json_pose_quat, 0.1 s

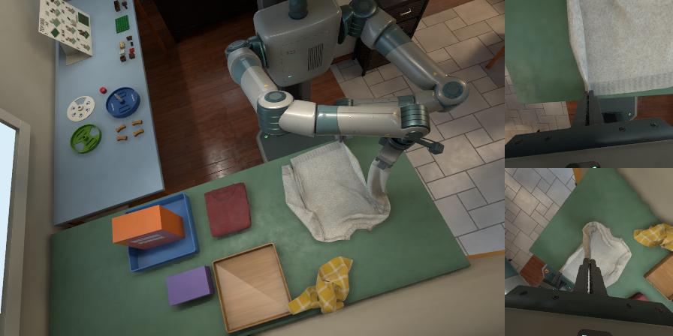R 635 85 350, 0 0 -100, 56 -83 0, 5. L 374 94 55, -1 10 -99, 3 -99 -10, 3. Base. Camera 898 -292 1244, -40 -4 -91, 27 95 -16
{"right": {"position": [0.635, 0.085, 0.350], "rotation": [0.002, 0.957, 0.291, 0.001], "gripper": 0.005}, "left": {"position": [0.374, 0.094, 0.055], "rotation": [0.051, -0.999, -0.016, 0.003], "gripper": 0.003}, "base": [0.000, 0.000, 0.000]}

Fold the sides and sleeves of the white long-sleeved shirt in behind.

{"right": {"position": [0.637, 0.063, 0.352], "rotation": [0.001, 0.962, 0.274, -0.002], "gripper": 0.006}, "left": {"position": [0.373, 0.082, 0.058], "rotation": [0.080, -0.997, -0.010, 0.002], "gripper": 0.004}}
